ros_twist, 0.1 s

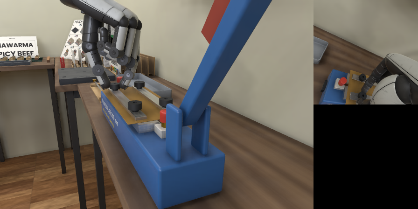R 517 -26 102, -2 -1 -100, 93 -36 -2, 5, tips 23 48 176, 23 86 178, 9 62 91, -14 59 81, -30 58 74. Base. Camera 411 -507 205, 37 88 -31, 92 -39 0

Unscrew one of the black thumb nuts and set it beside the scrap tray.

twist: {linear: {x: 0.000, y: 0.000, z: 0.000}, angular: {x: 0.03, y: 0.00, z: 1.00}}
gripper: {position: 0.000}
thumb: {thumb_x: 0.000, thumb_y: 0.000, thumb_z: 0.000}
index: {index_x: 0.000, index_y: 0.000, index_z: 0.000}
middle: {middle_x: 0.000, middle_y: 0.000, middle_z: 0.000}
ring: {ring_x: 0.005, ring_y: 0.014, ring_z: -0.012}
little: {little_x: 0.000, little_y: 0.000, little_z: 0.000}
cmd_vel: {linear: {x: 0.000, y: 0.000}, angular: {z: 0.00}}
